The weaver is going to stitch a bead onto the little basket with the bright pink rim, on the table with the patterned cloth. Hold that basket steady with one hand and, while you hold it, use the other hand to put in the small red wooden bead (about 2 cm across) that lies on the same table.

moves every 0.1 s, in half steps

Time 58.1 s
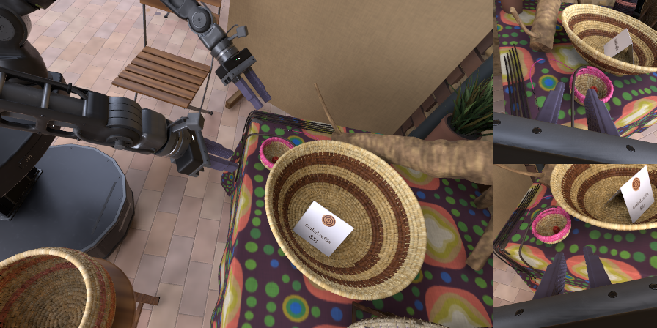C556 R513633339573564524531500405028e386557305 L533634393571550450442500419032e410576459

L471486520
L475486518
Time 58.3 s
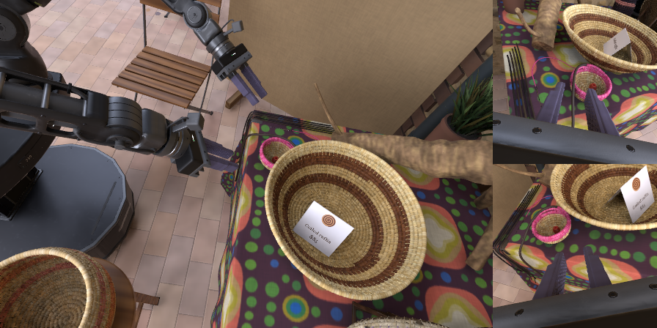C556 R513633339573564524531500405028e386557305 L530633396571550450442500419032e407574461

L477486515
L481490511
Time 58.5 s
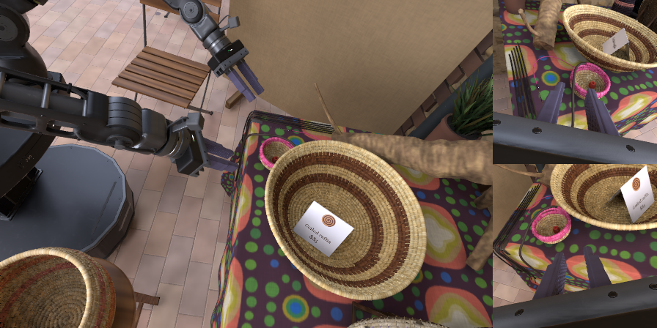C556 R513633339573564524531500405028e386557305 L528631397571550450442500419032e404573462

L487492509
hold
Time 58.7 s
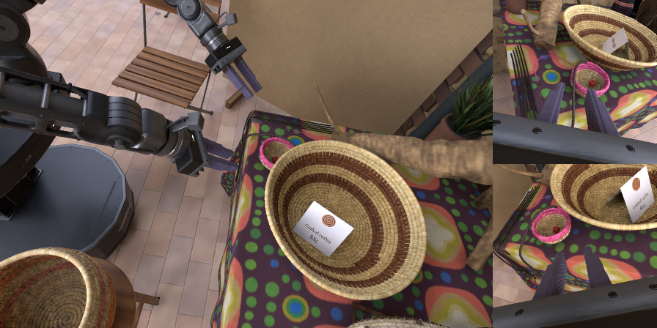C556 R513633339573564524531500405028e386557305 L526631399571550450442500419032e403572463

L496498500
hold
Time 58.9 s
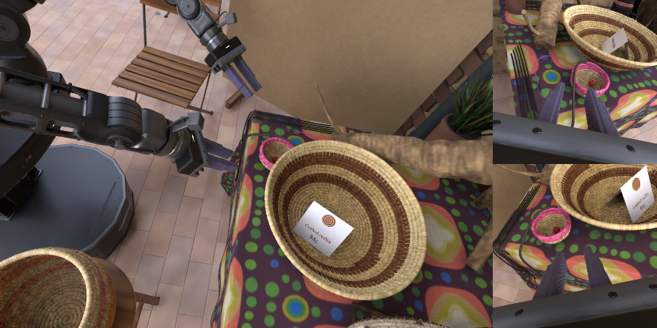C556 R513633339573564524531500405028e386557305 L526631399570550449442500419032e403572464

hold
hold
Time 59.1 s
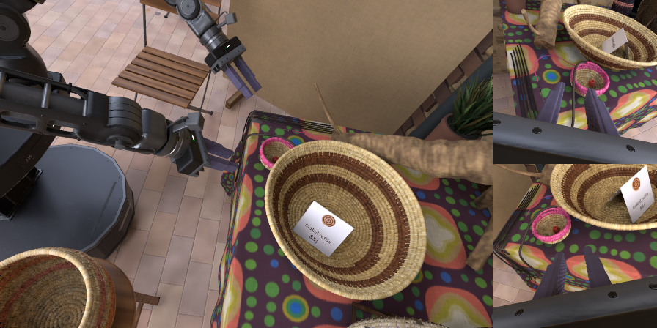C556 R513633339573564524531500405028e386557305 L526631399570550449442500419032e403572464

hold
hold
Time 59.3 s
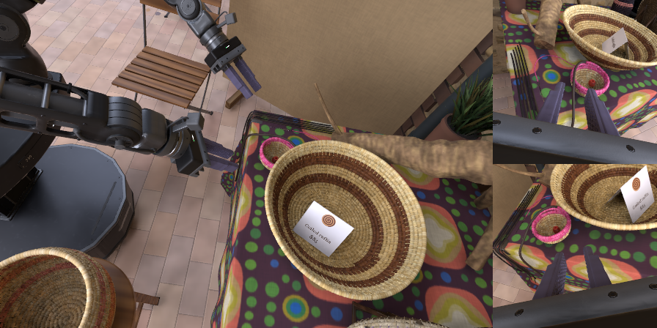C556 R513633339573564524531500405028e386557305 L526631399570550449442500419032e403572464

hold
hold
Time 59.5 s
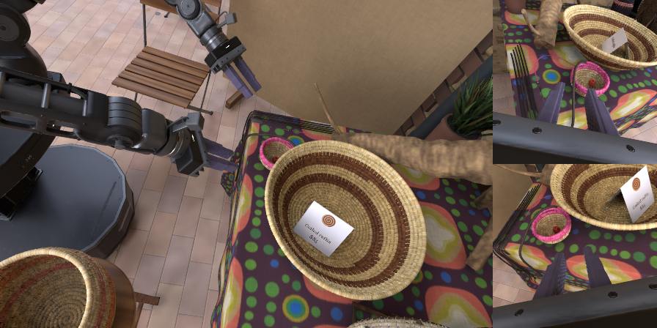C556 R513633339573564524531500405028e386557305 L526631399570550449442500419032e403572464

done
